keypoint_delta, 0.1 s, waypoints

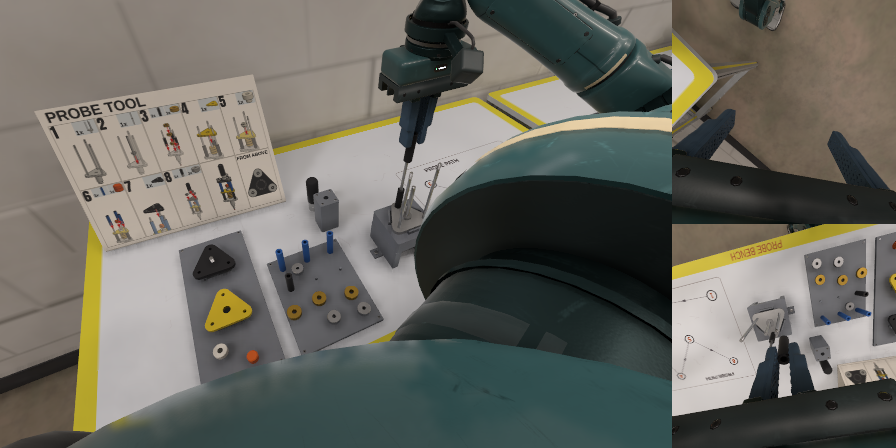R 115 263 407, 0 100 0, -90 0 -43, 13. L -431 386 -155, 0 100 0, -48 1 -88, 110. Base. Head -45 49. Camera 1368, 0 75 66, 100 0 0

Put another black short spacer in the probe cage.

R547502518486501495510501506 L501499500497501500500501499 B501500500 E502499
